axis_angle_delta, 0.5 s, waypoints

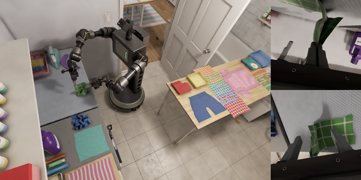R 694 -4 986, 24 26 -94, -22 -92 -31, 70. L 615 65 938, 94 -27 -21, 27 96 0, 2. Base. Camera 882 987 2238, -41 -39 -83, -77 63 9

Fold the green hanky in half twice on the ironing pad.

right position: 0.0 1.0 0.0; rotation: -0.03 0.05 1.00 0.7
left position: 0.3 -4.2 0.0; rotation: 0.00 -0.03 -1.00 4.0; gripper: 0.3
base: 0.0 0.0 4.5
